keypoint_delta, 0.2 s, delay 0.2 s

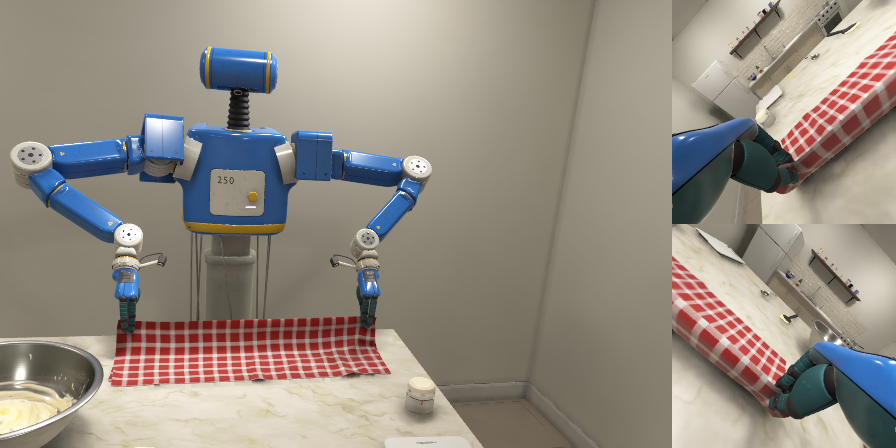R -455 605 1282, 3 99 -13, 22 -13 -97, 0, tips 15 36 125, 21 49 125, 6 48 125. L 128 605 1416, 3 99 -13, -22 13 97, 0, tips 15 -39 125, 22 -49 125, 8 -49 125. Base. Camera 672, 2 23 97, 100 -8 0

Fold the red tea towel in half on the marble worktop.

R510428454500500504500501504t505538481i496475487m499490494 L511428454500499506500500506t504463481i495524486m497511493 B500500500
